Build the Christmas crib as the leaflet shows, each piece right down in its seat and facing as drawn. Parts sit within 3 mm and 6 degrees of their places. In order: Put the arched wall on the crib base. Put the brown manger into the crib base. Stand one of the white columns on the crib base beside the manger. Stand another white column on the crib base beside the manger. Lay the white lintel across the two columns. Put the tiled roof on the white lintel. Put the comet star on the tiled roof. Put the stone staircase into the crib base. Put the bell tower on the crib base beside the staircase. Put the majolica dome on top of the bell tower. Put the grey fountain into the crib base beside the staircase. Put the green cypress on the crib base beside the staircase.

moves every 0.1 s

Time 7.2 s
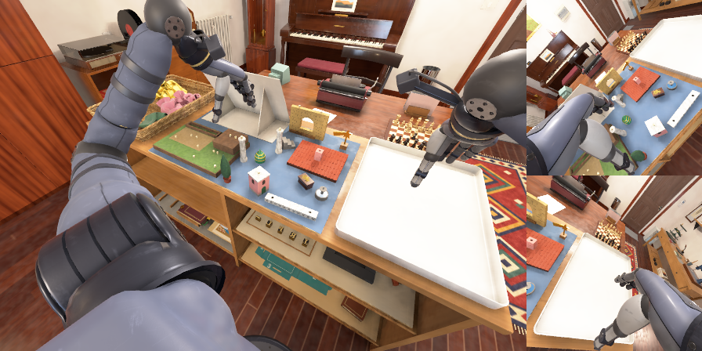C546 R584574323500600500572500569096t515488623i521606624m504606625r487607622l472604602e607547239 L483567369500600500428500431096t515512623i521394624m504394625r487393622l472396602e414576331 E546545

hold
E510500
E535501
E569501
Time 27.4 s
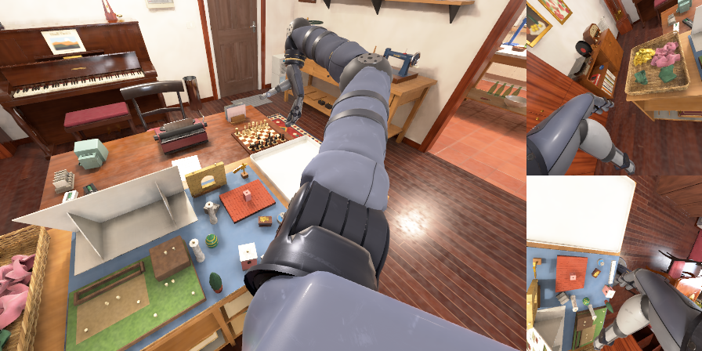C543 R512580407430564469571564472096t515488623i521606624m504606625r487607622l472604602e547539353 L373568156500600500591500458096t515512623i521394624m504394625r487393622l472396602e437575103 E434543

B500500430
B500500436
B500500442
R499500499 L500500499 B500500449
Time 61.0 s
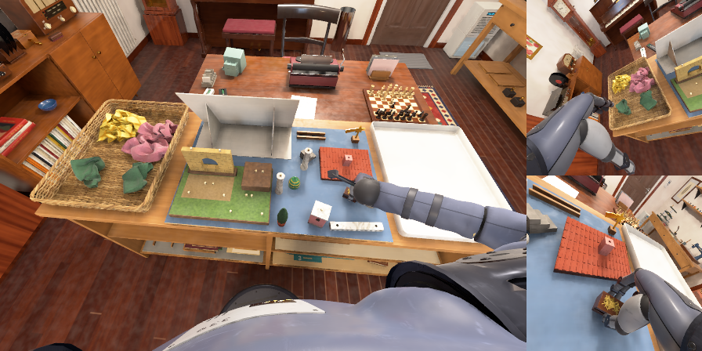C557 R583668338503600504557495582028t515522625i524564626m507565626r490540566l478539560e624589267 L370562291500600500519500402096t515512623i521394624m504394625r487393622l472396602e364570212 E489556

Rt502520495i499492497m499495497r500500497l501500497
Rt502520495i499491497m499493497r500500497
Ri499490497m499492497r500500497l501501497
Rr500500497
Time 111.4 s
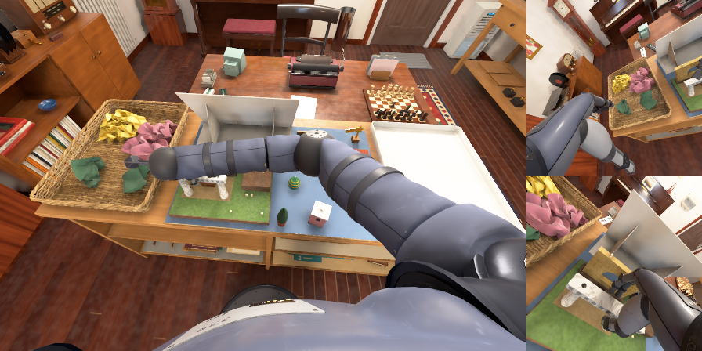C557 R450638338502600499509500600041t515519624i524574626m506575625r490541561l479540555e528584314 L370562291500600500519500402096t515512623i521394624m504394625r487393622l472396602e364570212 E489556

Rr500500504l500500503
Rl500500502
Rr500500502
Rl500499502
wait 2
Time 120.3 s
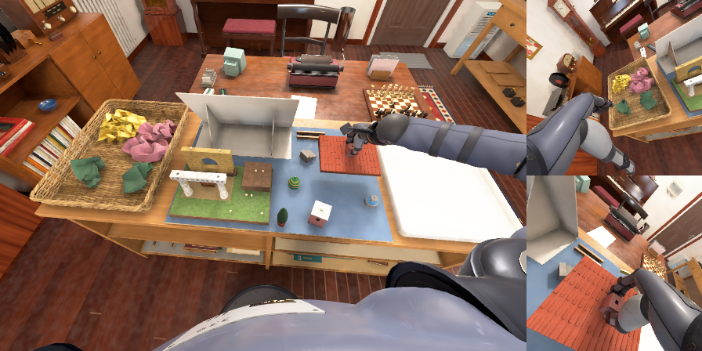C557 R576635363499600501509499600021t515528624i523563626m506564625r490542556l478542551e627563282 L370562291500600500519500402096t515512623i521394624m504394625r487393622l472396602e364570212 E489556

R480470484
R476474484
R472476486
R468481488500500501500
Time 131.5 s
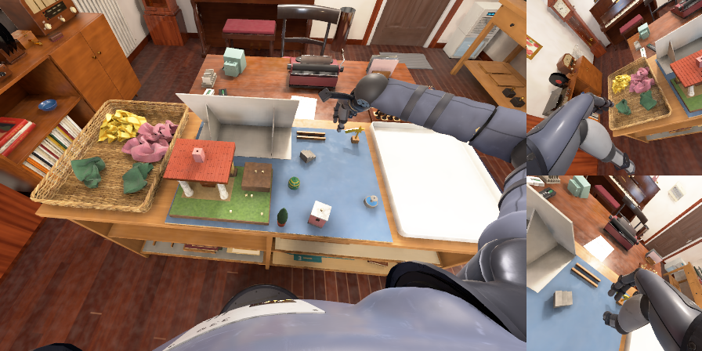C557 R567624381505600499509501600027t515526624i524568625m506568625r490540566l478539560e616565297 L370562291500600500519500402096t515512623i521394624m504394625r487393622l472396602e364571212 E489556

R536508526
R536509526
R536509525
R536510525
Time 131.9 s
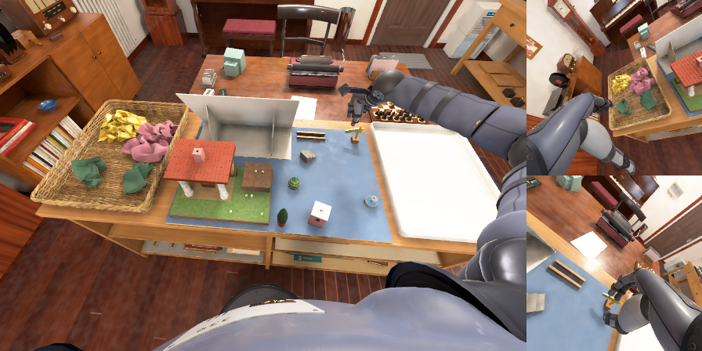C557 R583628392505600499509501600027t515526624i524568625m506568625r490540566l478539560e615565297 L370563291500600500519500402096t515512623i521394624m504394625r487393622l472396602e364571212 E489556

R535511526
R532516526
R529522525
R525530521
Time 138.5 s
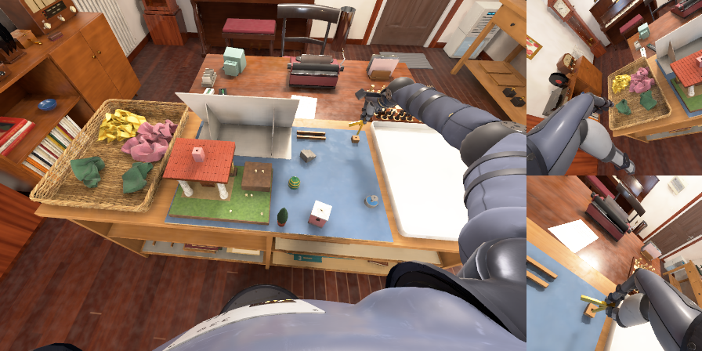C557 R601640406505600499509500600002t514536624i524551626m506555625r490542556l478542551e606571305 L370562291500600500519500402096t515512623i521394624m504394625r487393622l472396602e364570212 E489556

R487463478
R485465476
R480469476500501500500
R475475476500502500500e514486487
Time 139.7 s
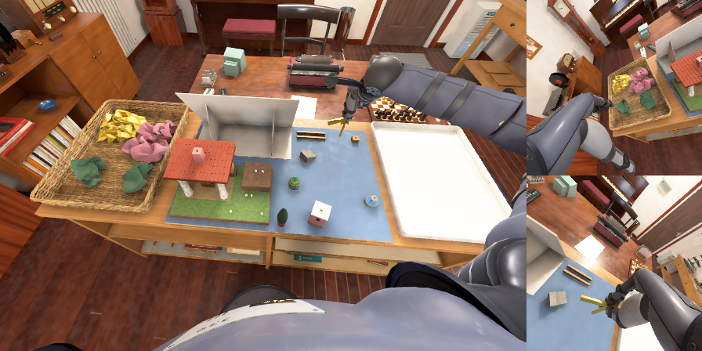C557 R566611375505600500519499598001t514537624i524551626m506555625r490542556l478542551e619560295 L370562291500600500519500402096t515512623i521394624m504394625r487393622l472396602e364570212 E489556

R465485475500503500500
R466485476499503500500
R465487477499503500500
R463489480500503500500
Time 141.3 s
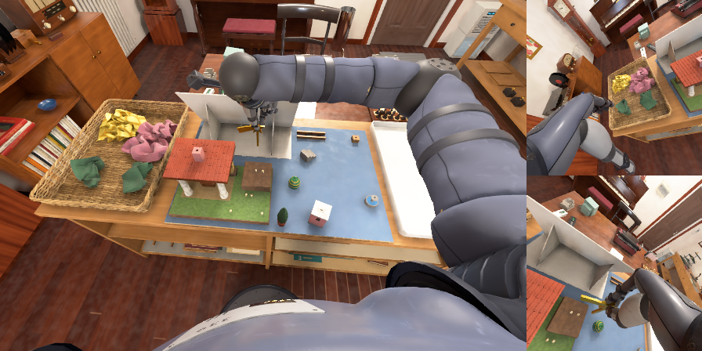C557 R495600353506600500525499597001t515537624i524551626m506555625r490542556l478542551e567555325 L370562291500600500519500402096t515512623i521394624m504394625r487393622l472396602e364571212 E489556

R456496493e457478504 Le500501501
R457497493
R456497494
R456499495e457498496
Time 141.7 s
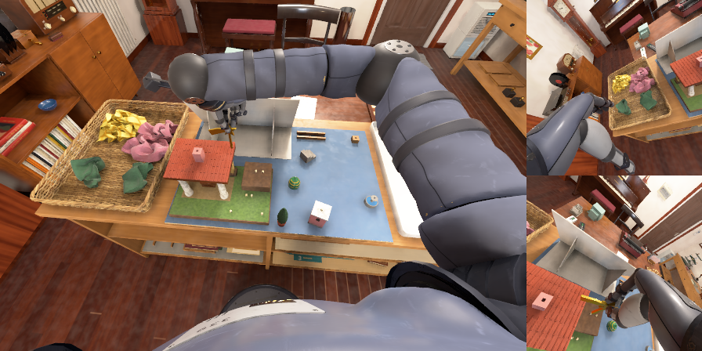C557 R476598350505600500525499597001t515537624i524551626m506555625r490542556l478542551e548549326 L370562291500600500519500402096t515512623i521394624m504394625r487393622l472396602e364571213 E489556

R457501498
R457503501
R458507502
R462508503
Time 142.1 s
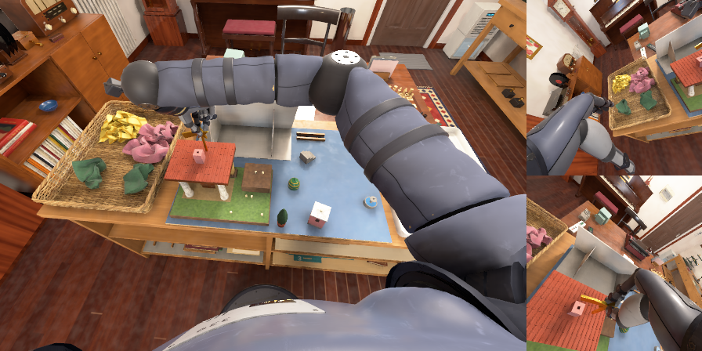C557 R457601350506600499525499597001t515537624i524551626m506555625r490542556l478542551e529551322 L370564291500600500519500402096t515512623i521394624m504394625r487393622l472396602e365573213 E489556

R478506502
R493502501
hold
hold
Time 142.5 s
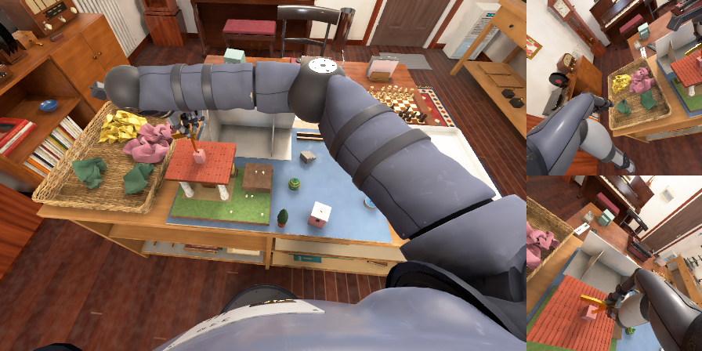C557 R451603351505600500525499597001t515537624i524551626m506555625r490542556l478542551e523553319 L370564291500600500519500402096t515512623i521394624m504394625r487393622l472396602e365573213 E489556

hold
hold
hold
R500500501
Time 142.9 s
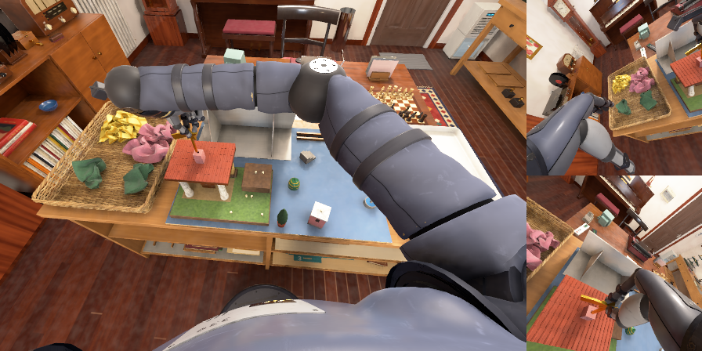C557 R451603351505600500525499597001t515537624i524551626m506555625r490542556l478542551e523553320 L370564291500600500519500402096t515512623i521394624m504394625r487393622l472396602e365573213 E489556

hold
hold
hold
hold
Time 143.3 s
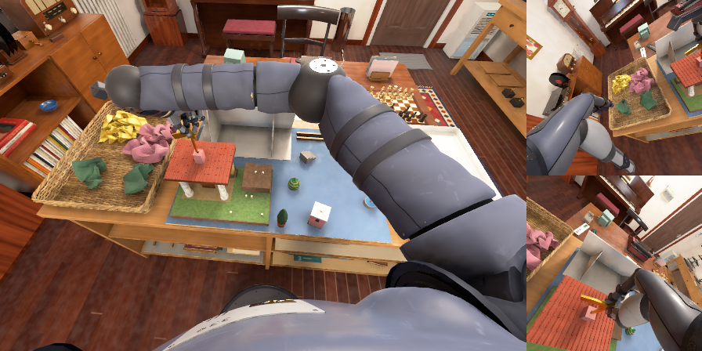C557 R451603351505600500525499597001t515537624i524551626m506555625r490542556l478542551e523553320 L370564291500600500519500402096t515512623i521394624m504394625r487393622l472396602e365573213 E489556

hold
R500501499501499500500
R501501499502499500500
hold
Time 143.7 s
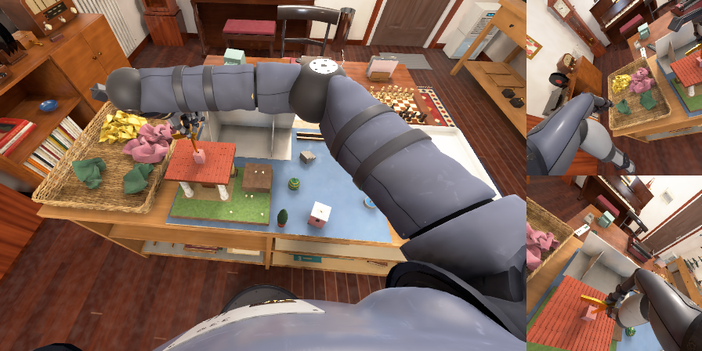C557 R451603351505600501524497597001t515537624i524551626m506555625r490542556l478542551e523553320 L370564291500600500519500402096t515512623i521394624m504394625r487393622l472396602e365573213 E489556

R501501500502500500500
R500501500502499500500
hold
hold
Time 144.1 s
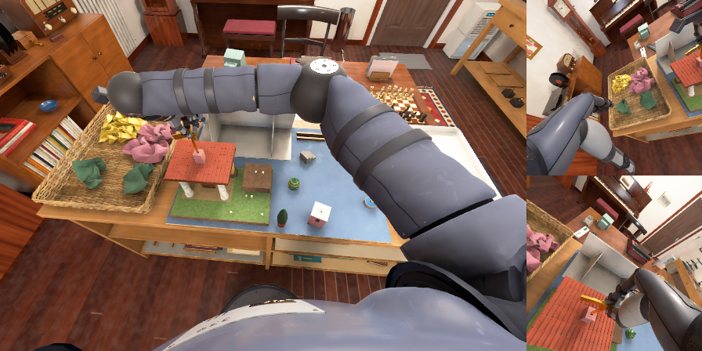C557 R451604351505600504524495597001t515537624i524551626m506555625r490542556l478542551e524553320 L370564291500600500519500402096t515512623i521394624m504394625r487393622l472396602e365573213 E489556

R501500499
R501501499
hold
R500501500
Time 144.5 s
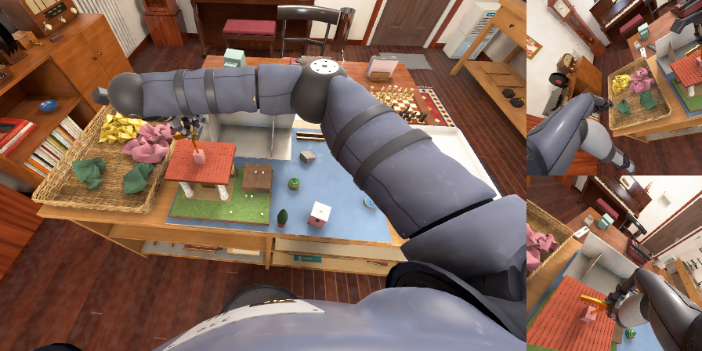C557 R451604351505600504524495597001t515537624i524551626m506555625r490542556l478542551e524553320 L370564291500600500519500402096t515512623i521394624m504394625r487393622l472396602e365573213 E489556

R500501500
R500502500
hold
R500502499
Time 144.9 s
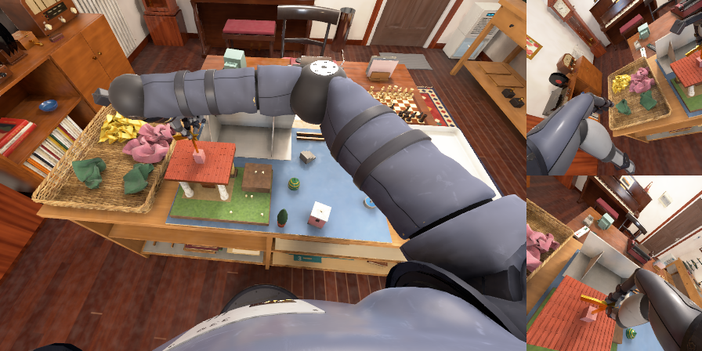C557 R451605351505600504524495597001t515537624i524551626m506555625r490542556l478542551e524554320 L370564291500600500519500402096t515512623i521394624m504394625r487393622l472396602e365573213 E489556

hold
R500501499
R500501500
R501502500
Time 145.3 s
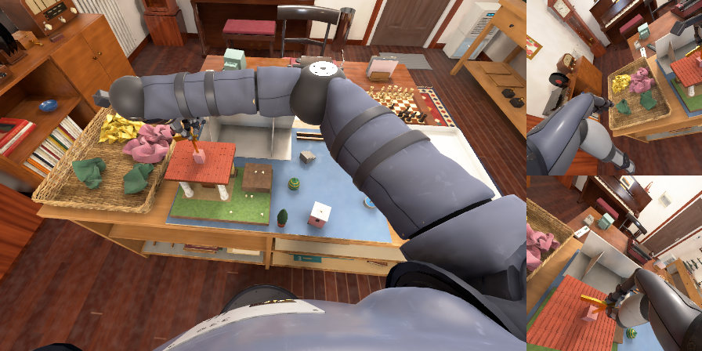C557 R451605351505600504524495597001t515537624i524551626m506555625r490542556l478542551e524554320 L370564291500600500519500402096t515512623i521394624m504394625r487393622l472396602e365573213 E489556

R501501500
hold
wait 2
R500501500501500499500
R500502500
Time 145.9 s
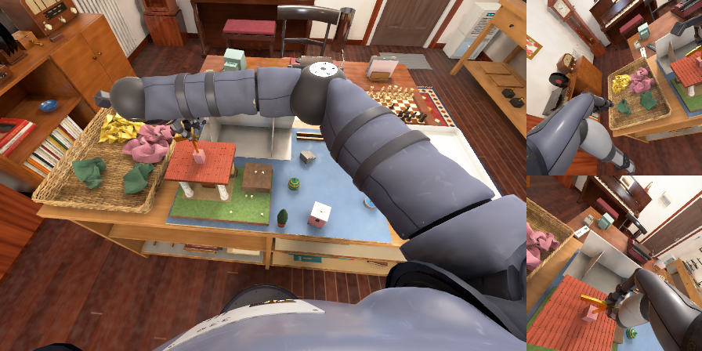C557 R451606351506600504524495597001t515537624i524551626m506555625r490542556l478542551e523554320 L370564291500600500519500402096t515512623i521394624m504394625r487393622l472396602e365573213 E489556

R500503500
R500503500
R500503500
R501503500
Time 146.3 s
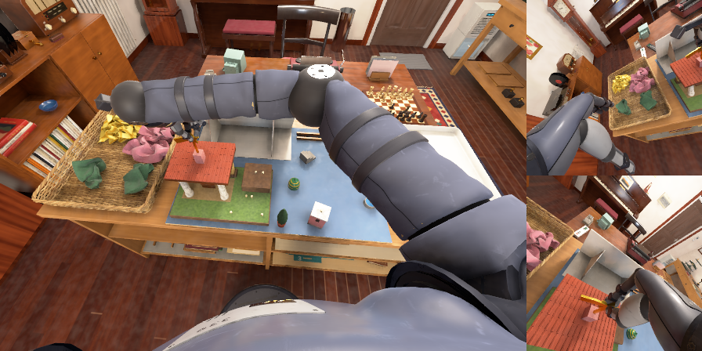C557 R451607351506600504524494597001t515537624i524551626m506555625r490542556l478542551e523555320 L370564291500600500519500402096t515512623i521394624m504394625r487393622l472396602e365573213 E489556

R501503500
R501502500
R500502500
R500503500
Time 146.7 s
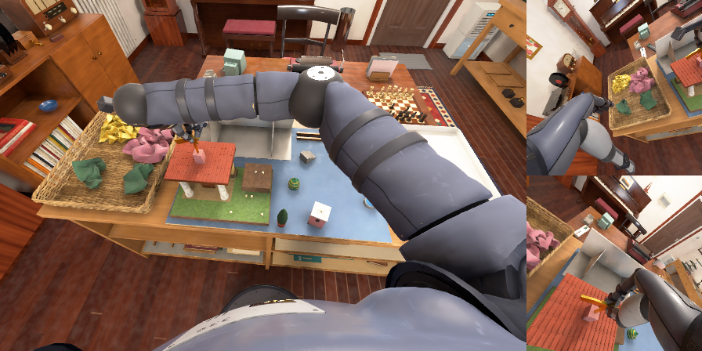C557 R451608351506600504524494597001t515537624i524551626m506555625r490542556l478542551e523556320 L370564291500600500519500402096t515512623i521394624m504394625r487393622l472396602e365573213 E489556

R500503500
R501503500
hold
hold
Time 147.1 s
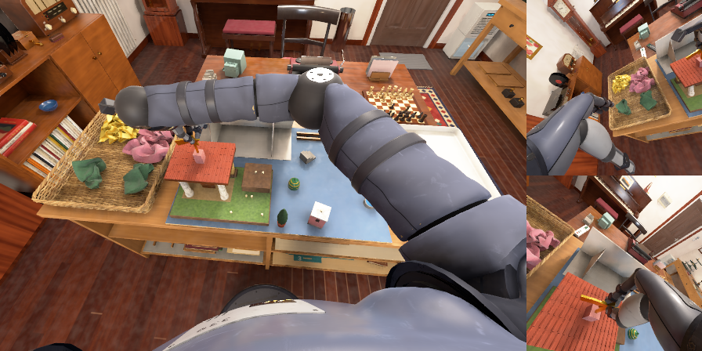C557 R451609351506600504524494597001t515537624i524551626m506555625r490542556l478542551e523556320 L370564291500600500519500402096t515512623i521394624m504394625r487393622l472396602e365573213 E489556

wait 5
Rt502507498i499498499m500498499
Rt500499500i500501500m500499500
Rt500499500i500502501m500502500
Rt500498500i500504501m500503500
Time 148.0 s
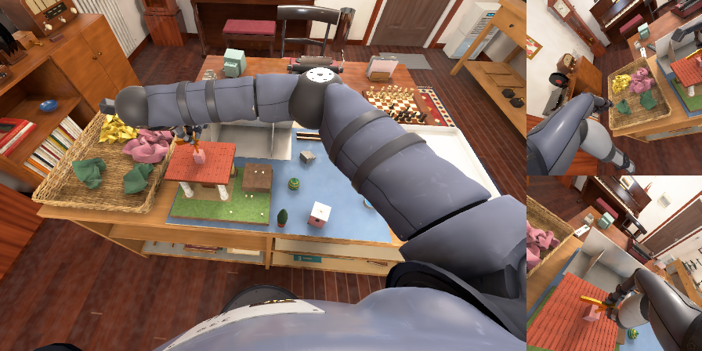C557 R451609351506600504524494597004t514534624i523551626m506555625r490542556l478542551e523556320 L370564291500600500519500402096t515512623i521394624m504394625r487393622l472396602e365573213 E489556

Rt501497500i500505501m500505500
Rt501493500i500513500m500508500r500499502l500499501
Rt501490500i500518500m500510500r500497503l500500503
Rt500494500i500513499r500499506l500499503
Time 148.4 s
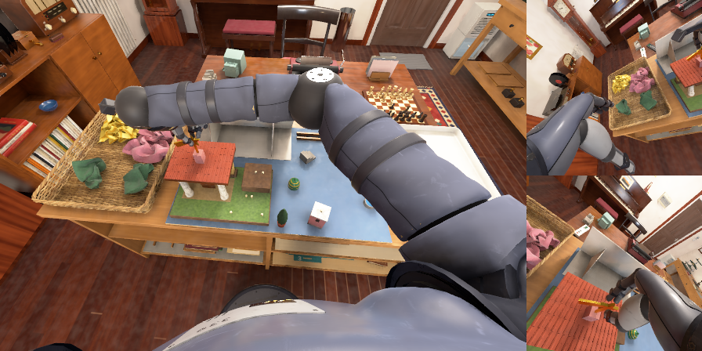C557 R451609351506600504524494597020t515528624i523562626m506564625r490541558l478541552e523556320 L370564291500600500519500402096t515512623i521394624m504394625r487393622l472396602e365573213 E489556

Rt500499500i501506499r500499504l501497504
Rt500501500r500500503l501498505
Rr500500502
Rr500500502
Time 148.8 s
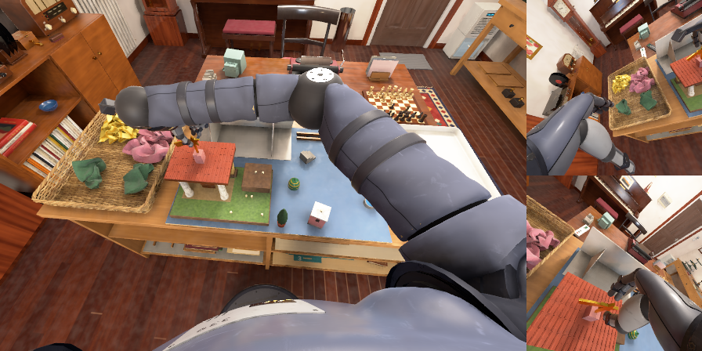C557 R451609351506600504524494597027t515526624i524567625m506568625r490540563l479539558e523556320 L370564291500600500519500402096t515512623i521394624m504394625r487393622l472396602e365573213 E489556

Rr500500502l500500502
Rr500500502l500500501
Rr500500502
R501496500
R501489500
R501484500
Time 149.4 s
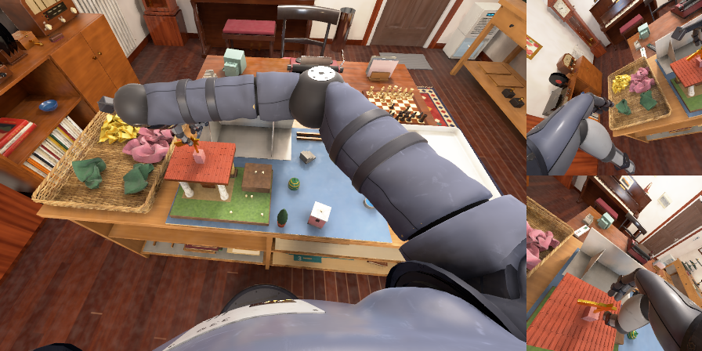C557 R451607351506600504524494597027t515526624i524567625m506568625r490540566l479539559e523555320 L370564291500600500519500402096t515512623i521394624m504394625r487393622l472396602e365573213 E489556

R501482499
R504483500
R508485501
R508489501
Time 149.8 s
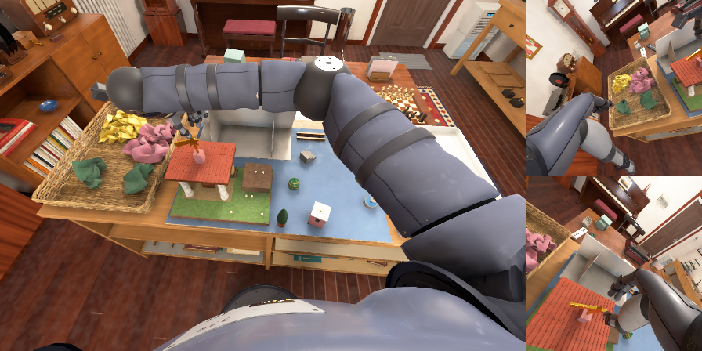C557 R453600351506600504523494597027t515526624i524567625m506568625r490540566l479539559e525552321 L370564291500600500519500402096t515512623i521394624m504394625r487393622l472396602e365573213 E489556

Re504494501
hold
hold
hold
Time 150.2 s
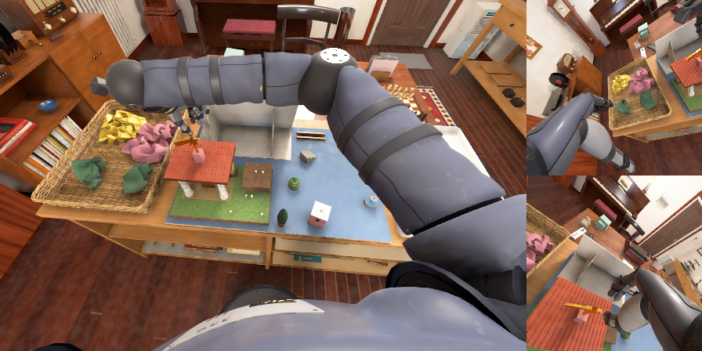C557 R454598351506600504524494597027t515526624i524567625m506568625r490540566l479539559e526550321 L370563291500600500519500402096t515512623i521394624m504394625r487393622l472396602e365572213 E489556

hold
R521502501499496501500t500496500i500504500m500504500
R542504502498493502500t500488500i500512500m500512500
R552504503498491503500t500481500i500519500m500519500
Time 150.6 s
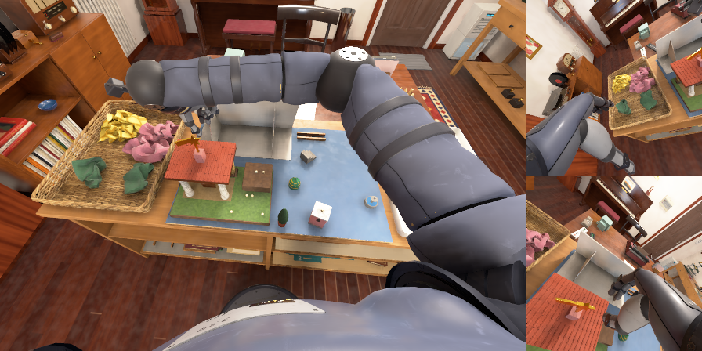C557 R463599352505600504518495598036t515522625i524572626m506572625r490540566l479539559e538551324 L370563291501600500519500402096t515512623i521394624m504394625r487393622l472396602e366572213 E489556

R552505502498491502500e561501508
R549506501498491502500
R546506501497491502500
R544509503498491501500
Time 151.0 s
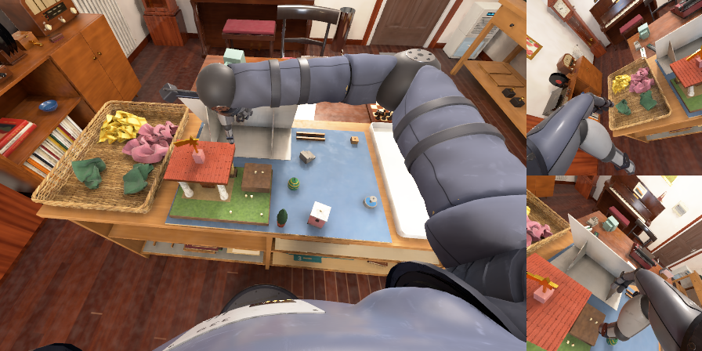C557 R483602352501600501505499600066t515507624i524587625m506587625r490540566l479539559e563553325 L370563291500600500519500402096t515512623i521394624m504394625r487393622l472396602e365572213 E489556

R544511505499490500500e555503490
R545516507499489500500
R545518509499490500500
R544519510500490500500
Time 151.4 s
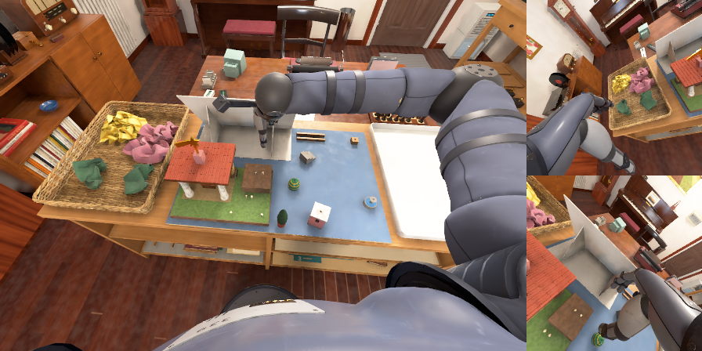C557 R502609355500600500489500599066t515506624i524587625m506587625r490540566l479539559e586556320 L370564291500600500519500402096t515512623i521394624m504394625r487393622l472396602e365573213 E489556

R542519509500490500500e545504478
R542519509500490500500
R543518509500490500500
R544518510500490500500
